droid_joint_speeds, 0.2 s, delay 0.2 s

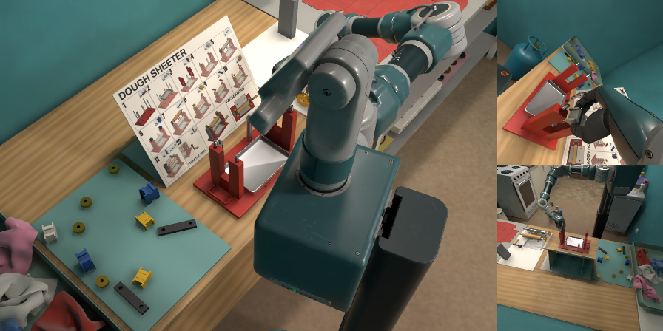R joints 86 109 -117 88 151 -64 -126, 290 -494 187, 28 13 -95, 33 92 22, 22, tips 15 27 124, 24 64 125, 7 65 125, -10 43 56, -22 42 51. Torso joints 841. Base. Camera -39 460 1220, 25 -55 -80, -91 -41 0

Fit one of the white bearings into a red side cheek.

[-0.02, 0.02, 0.04, 0.09, -0.08, 0.10, 0.03, 0.92, 0.000, 0.000, 0.000, 0.000, 0.000, 0.000, 0.000, 0.000, 0.000, 0.000, 0.000, 0.000, 0.000, 0.000, 0.000, 0.000, 0.000, 0.000, 0.00]
